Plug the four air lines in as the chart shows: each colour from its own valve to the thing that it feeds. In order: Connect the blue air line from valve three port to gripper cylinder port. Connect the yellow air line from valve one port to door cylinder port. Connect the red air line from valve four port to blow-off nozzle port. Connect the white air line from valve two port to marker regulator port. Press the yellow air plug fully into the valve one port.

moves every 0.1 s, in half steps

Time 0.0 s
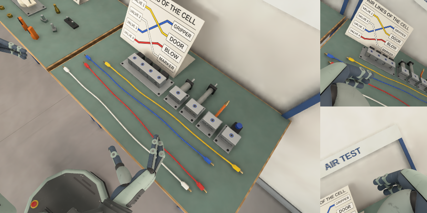C563 R491595271480517597597488522080t513490603i518589604m503590605r489590602e479627164 L393603338584525452465457417081t513510603i518411604m503411605r489410602e282602319

R499498499 L499498499
B504497497
B513491491
B525482482
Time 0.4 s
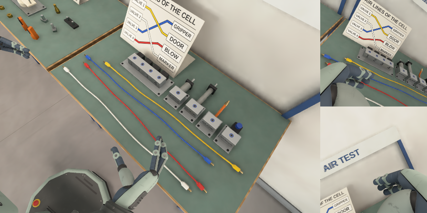C563 R494594270482517597597487520080t513490603i518589604m503590605r489590602e481627164 L397603338583525450464457417081t513510603i518411604m503411605r489410602e286602321

B535473474
B542467469
R511506499 L511502499 B545465467
B544466467
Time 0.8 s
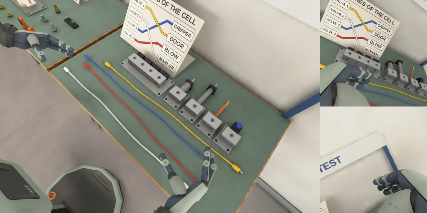C563 R523595266491517598599488511080t513490603i518589604m503590605r489590602e496627161 L432604343578526443456456421081t513510603i518411604m503411605r489410602e315602334

B539470470
B531476477
B520485485
hold
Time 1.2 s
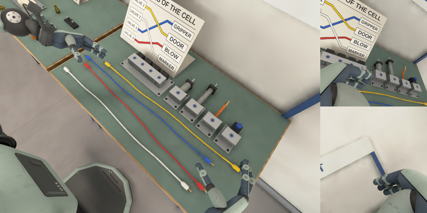C563 R539595260497517599599489505080t513490603i518589604m503590605r489590602e507627157 L454604343574526438452456424081t513510603i518411604m503411605r489410602e339602343

hold
hold
hold
hold
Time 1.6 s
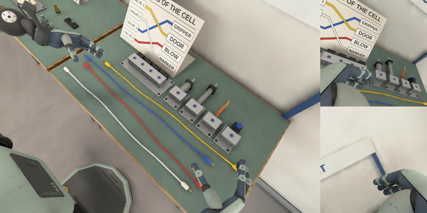C563 R537594260497517599599488505080t513490603i518589604m503590605r489590602e507627157 L451603343574525438451457424081t513510603i518411604m503411605r489410602e339602343

hold
hold
hold
hold
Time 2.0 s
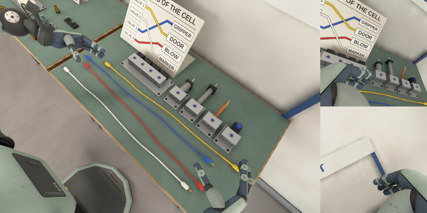C563 R537595261497517599599488505080t513490603i518589604m503590605r489590602e508627157 L452603343574525438452457424081t513510603i518411604m503411605r489410602e339602343

hold
E503503
E517518
E536539
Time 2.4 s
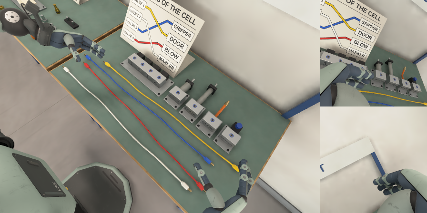C563 R538595261497517599599488505080t513490603i518589604m503590605r489590602e508627157 L452603343574525438452457424081t513510603i518411604m503411605r489410602e339602343

E549552
E543546
hold
hold
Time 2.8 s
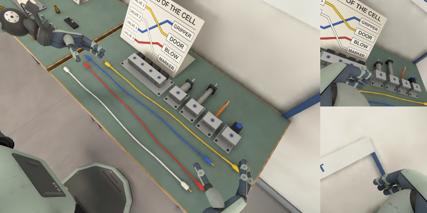C563 R537595261497517599599488505080t513490603i518589604m503590605r489590602e508627157 L452603343574525438452457424081t513510603i518411604m503411605r489410602e339602343

hold
hold
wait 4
Li501500500r500509501
Lm501500500r500536496
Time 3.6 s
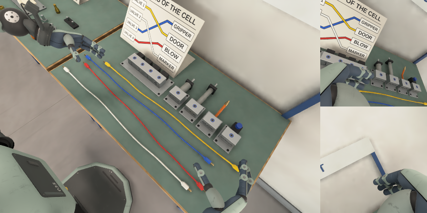C563 R537595261497517599599488505080t513490603i518589604m503590605r489590602e508627157 L452603343574525438452457424081t513510603i518411604m503411605r489417603e339602343

Li502500500m502500500r502553473
Lr502543457
Lr502519463
hold
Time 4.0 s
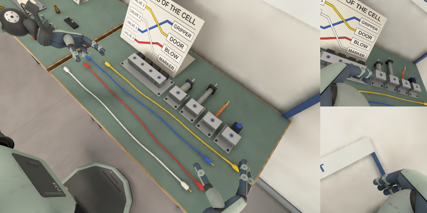C563 R537595261497517599599488505080t513490603i518589604m503590605r489590602e508627157 L452603343574525438452457424081t513510603i520411604m505411605r491467561e339602343

Lr500501494
Lr500499496
hold
Ri501500500r500491501
Rm501500500r500464495
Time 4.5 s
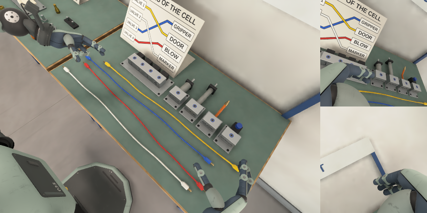C563 R537595261497517599599488505080t513490603i518589604m503590605r489588603e508627157 L452603343574525438452457424081t513511603i520411604m505411605r491466556e339602343

Ri502500500m502500500r502447472
Rr502458456
Rr502482465
Rr501497483
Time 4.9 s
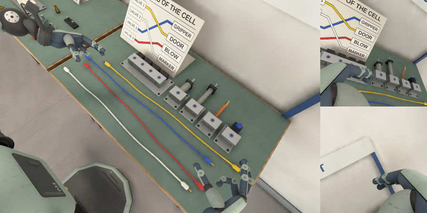C563 R537595261497517599599488505080t513490603i520589604m505590605r491534563e508627157 L452603343574525438452457424081t513511603i520411604m505411605r491466556e339602343

Rr500499494
Ri500499501r500500495 Li500501501
R509500495497500497500t500503501i500494501m500496500 L490504507504500502500t500496501i500506501m500504500
R526502489490498493500t500507501i500490501m500493500 L480510519511502503500t500493501i500510501m500507500
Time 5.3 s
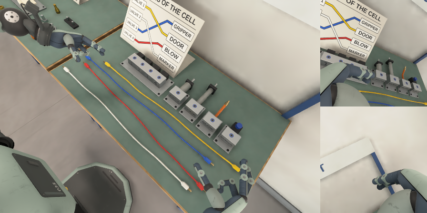C563 R538595260497518598599487505080t513490603i520586605m505589605r491533556e507627157 L451604344574527439452457423081t513510604i520414605m505412605r491466556e339602343

R546504484485496487500t500510501i500490500m500490500 L465520536520502506500t500491501i500510500m500510500
R564504478478496482500t500511500i500493499m500490500 L453530550528502509500t500490500i500507499m500510500
R574506474475496479500t500511500i500494499m500489500 L446532559535504511500t500489500i500506499m500511500
R577506474474496478500t500510500i500492500m500489500 L445534561536504512500t500489500i500508500m500511500
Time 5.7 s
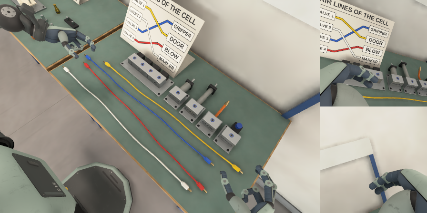C563 R551596256497533595597477511059t513503604i520574605m505576605r491533555e508627157 L442610354571542444452470417059t513497604i520426605m505424605r491466556e335606342

R566516479474496478500t500511500i500490500m500489500 L445536561535504511500t500489500i500510500m500511500
R547532491474496478500t500511500i500489500m500489500 L443534559535504511500t500489500i500511500m500511500
R525552504472496477500t500505500i500498500m500498500 L443534559535504511500t500495500i500502500m500502500r500500499
R504570516472494477500t501517497i499492499m500492498r500501498 L445536558535504511500t501483497i499508499m500508498r500500498
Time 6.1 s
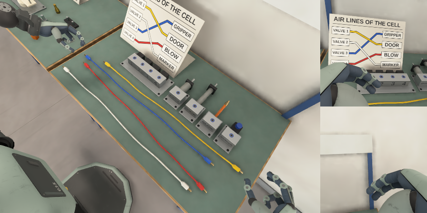C563 R563604254501551586591464520036t513515605i520563606m505564605r491533555e509625158 L431618367565561455452488413036t513485605i520437606m505436605r491466556e332612340

R491580522474494478500t499500500i500497500m500497500r500501500 L447542558535504511500t500501500i500503500m500503500r501500500
R489584524474496478500t499500500r500500501 L452548559534504512500t499500500r500500501
R489584524474496478500t501508498i500495499m500495499r500499500 L457556560532504511500t500492498i500505499m500504499r500500499
R489584524474496478500t500499500i501500500m500500501r500500501 L463566560531504509500t500501500i501500500m500499500r500500501
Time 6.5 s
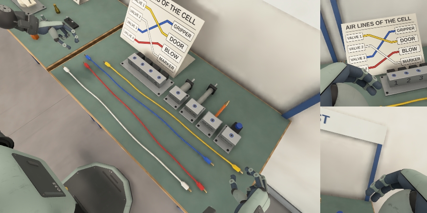C563 R561623259507566574583454532026t513521604i519559605m505559605r492534555e508627157 L420629381559575471450506414026t513479604i519441605m505440605r492466555e329618338

R489584524475496479500m500501500 L466570560528502509500m500499500
R488584525474494478500 L466572560528502509500t500506501m500498501r500500501
R488584525474494478500m500501500 L466572560529504508500
R491584525474496478500 L464572558529504508500
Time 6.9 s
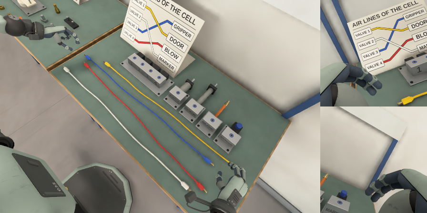C563 R559642264517578561574449545029t512518604i520560605m505560605r491534556e509627158 L413645395553584486447520418029t513482604i520440605m505439605r492466556e326624336

R489586524474496478500 L466572557529502511500
R489586524474494478500 L467572558529502511500
R491574520478496482500 L472562552527502508500
R492556515483498485500 L476548539521502505500
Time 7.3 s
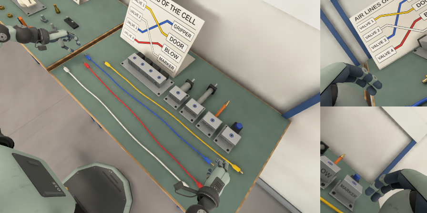C563 R558660269527584546564448557029t512518604i520560605m505561605r491534556e513624163 L406661408547588503443533425030t513482604i520440605m505439605r492466556e326627335

R494534508490498490500 L484528521
L493510507504500502500
hold
R500498497
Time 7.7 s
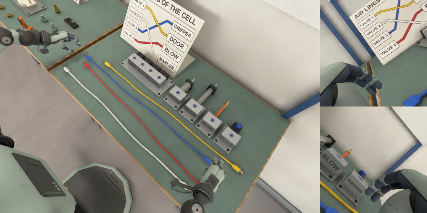C563 R557664270531585543561448560029t512518604i520560605m505561605r491534556e515623164 L404665412546589508442536427030t513482604i520440605m505439605r492466556e326627335

hold
hold
L500498497
L500496497
R500496497
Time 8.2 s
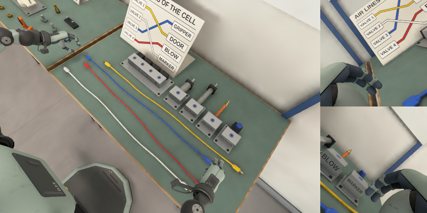C563 R557664270531585543561448560029t512518604i520560605m505561605r491534556e515623165 L404664411545589508442536427030t513482604i520440605m505439605r492466556e326627335

hold
R499498499 L500498497
hold
R500502500499500501500
R501506504493500504500 L506502497501500507500
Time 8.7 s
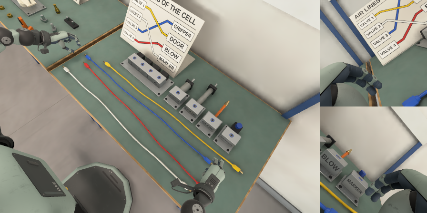C563 R557664270531585543561448560029t512518604i520560605m505561605r491534556e515623165 L404664411546589508442536427030t513482604i520440605m505439605r492466556e326627335

R503508509484500507500 L511508497501500516500
R507514516477500511500 L520514498499500525500
R509520519471500513500 L524518499499498531500
R511522520468500516500 L527518499499498534500
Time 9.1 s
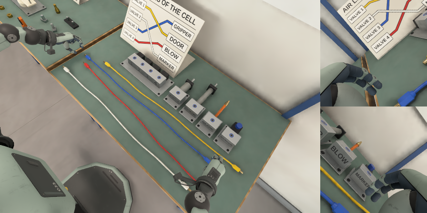C563 R559668273524593528564463567029t512518604i520560605m505561605r491534556e521616174 L408668411530595508438526426030t513482604i520440605m505439605r492466556e330620340

R511522520468500516500 L526518498499498534500
R509520519467500515500 L526518498499500534500
R508520520468500513500 L526520498500500533500
R508522520471500513500e519474584 L526518498501498530500
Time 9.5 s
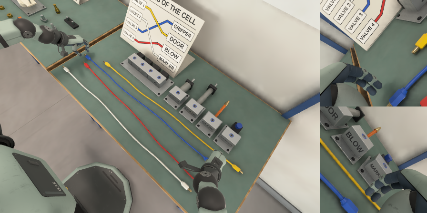C563 R561673277513599505567487573029t512518604i520560605m505561605r491534556e527607191 L413672411505600507434509426030t513482604i520440605m505439605r492466556e342610347

R507526516476500512500 L518522496499498525500
R503530509484500507500 L511526497500500517500
R500530500491500503500 L503528497
R499524499 L500522497
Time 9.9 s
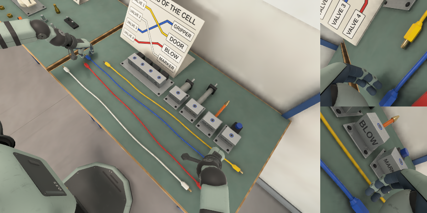C563 R562680279507599492568501574029t512518604i520560605m505561605r491534556e529605201 L415678411492599506434499425030t513482604i520440605m505439605r492466556e351607351

R499516499 L499514496
L499508499
R500502497 L499502499
Ri499501500
